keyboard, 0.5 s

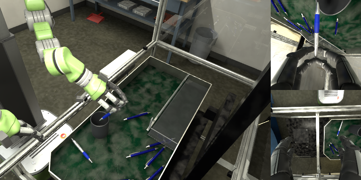R -251 485 226, 0 100 0, 54 0 84, 126, tips 18 -74 147, 18 74 147, -18 74 147, -18 -74 147. L 7 550 476, 77 64 -4, -9 17 98, 7, tips 18 12 146, 18 -11 146, -18 -5 145, -18 5 145. Camera 1593, 8 71 70, 99 -11 0

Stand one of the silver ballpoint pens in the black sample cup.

L> a22 r8 i4 e10 l10 x7
